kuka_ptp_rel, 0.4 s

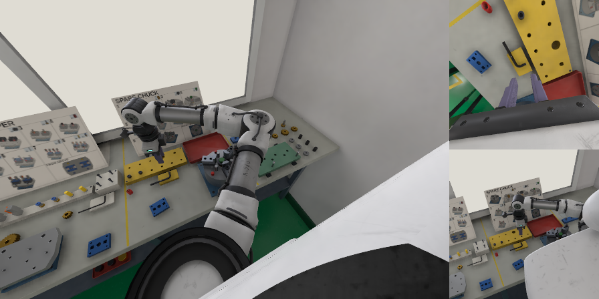R joints 51 94 -86 111 95 -93 -17, 704 36 989, 0 0 -100, 97 -23 0, 28. Torso joints 689. Base. Head -26 49. Camera 240 -34 1478, 60 -29 -75, -44 -90 0

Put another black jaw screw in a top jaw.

PTP_REL {A1 -12.10, A2 0.05, A3 -2.75, A4 -8.69, A5 -0.73, A6 1.91, A7 1.98}
SET_torso({t1 -5.5})
